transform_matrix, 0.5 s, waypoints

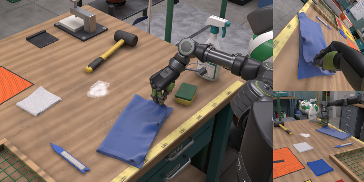R 261 -496 53, 2 1 -100, 89 45 3, 0, tips 17 47 112, 26 55 111, 7 60 115, -11 52 111, -28 51 98. Camera 427 651 977, -5 -79 -61, -100 5 2
matrix: -0.455 0.890 0.024 0.261 0.891 0.455 0.010 -0.496 -0.002 0.026 -1.000 0.053; gripper: 0.000; thumb: 0.017 0.047 0.112; index: 0.026 0.055 0.111; middle: 0.007 0.060 0.115; ring: -0.011 0.052 0.111; little: -0.028 0.051 0.098

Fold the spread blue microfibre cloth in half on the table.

matrix: -0.515 0.857 0.006 0.251 0.857 0.515 0.003 -0.503 0.000 0.007 -1.000 0.049; thumb: 0.018 0.059 0.108; index: 0.023 0.047 0.108; middle: 0.006 0.053 0.113; ring: -0.011 0.051 0.111; little: -0.028 0.053 0.098
